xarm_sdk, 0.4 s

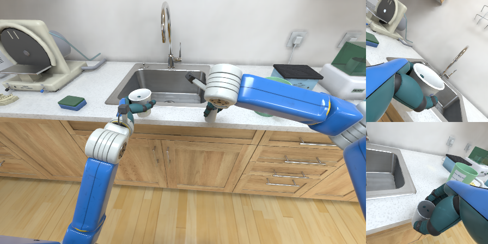R 560 -89 994, 27 26 -93, 69 -72 0, 34, tips 16 20 125, 21 69 126, 4 70 125. L 564 134 1033, 74 -66 -16, -67 -75 0, 24, tips 15 -28 124, 20 -71 125, 4 -64 125. Base. Head 2 42. Camera 137 2 1327, 74 2 -68, 3 -100 0
right.set_servo_cartesian([560.1, -88.7, 994.1, 179.9, -22.1, 43.9])
right.set_gripper_position(304)
right.move_thumb(16.0, 20.2, 124.7)
right.move_index(21.4, 69.4, 125.7)
right.move_middle(4.3, 69.6, 124.9)
left.set_servo_cartesian([564.1, 133.8, 1033.2, 179.3, -81.0, -41.1])
left.set_gripper_position(214)
left.move_thumb(14.9, -28.1, 123.8)
left.move_index(20.4, -71.1, 125.0)
left.move_middle(4.1, -63.7, 124.9)
base.move(0.0, 0.0, 0.0)
head.move(1.8, 42.5)

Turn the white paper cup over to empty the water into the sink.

right.set_servo_cartesian([559.8, -88.4, 994.5, 179.9, -22.1, 44.0])
right.set_gripper_position(169)
right.move_thumb(16.5, 31.1, 122.7)
right.move_index(21.5, 63.1, 124.1)
right.move_middle(4.8, 65.3, 123.4)
left.set_servo_cartesian([571.1, 135.4, 1033.5, 182.6, -80.8, -44.1])
left.set_gripper_position(86)
left.move_thumb(16.3, -31.2, 123.2)
left.move_index(20.3, -68.5, 124.7)
left.move_middle(4.1, -63.4, 124.9)
head.move(1.7, 42.5)
